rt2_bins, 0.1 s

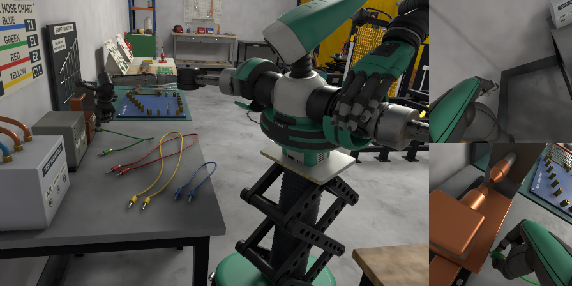R 528 -640 57, 26 10 -96, -42 -88 -21, 3, tips 15 33 124, 16 56 126, 6 45 63, -10 43 56, -22 42 50. L 337 352 363, 0 0 -100, -100 0 0, 96, tips 15 12 123, 21 -106 124, 4 -106 125, -13 -107 122, -28 -104 102. Base. Camera 880 645 520, -56 -74 -38, -81 58 5

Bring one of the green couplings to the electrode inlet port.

0 129 128 128 128 128 128 255 128 128 128 128 128 128 128 128 128 128 128 128 128 128 128 128 128 128 128 128 128 0 128 128 128 128 128 128 128 128 128 128 128 128 128 128 128 128 128 128
